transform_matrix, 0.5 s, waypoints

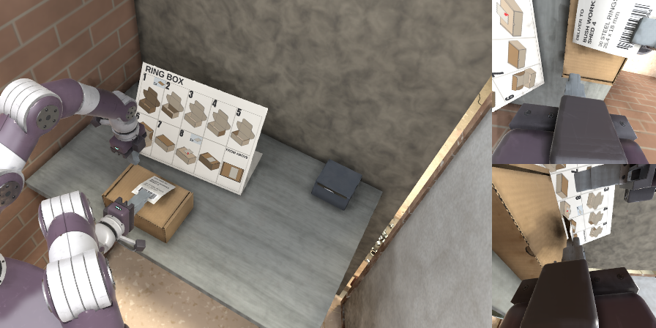R 467 70 1000, 98 2 -21, 21 1 98, 0. L 545 165 1016, 4 0 -100, -100 -1 -4, 0. Base. Camera -23 -430 2056, 56 24 -79, 49 -87 9
right matrix: -0.022 0.207 0.978 0.467 1.000 0.009 0.021 0.070 -0.004 0.978 -0.208 1.000; gripper: 0.000
left matrix: 0.006 -0.999 0.045 0.545 -1.000 -0.006 -0.002 0.165 0.002 -0.045 -0.999 1.016; gripper: 0.000
base: 0.000 0.000 0.000

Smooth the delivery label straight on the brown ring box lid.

right matrix: -0.032 0.207 0.978 0.465 0.999 0.009 0.030 0.070 -0.003 0.978 -0.207 0.984
left matrix: 0.005 -0.999 0.052 0.542 -1.000 -0.004 0.012 0.119 -0.011 -0.052 -0.999 1.005
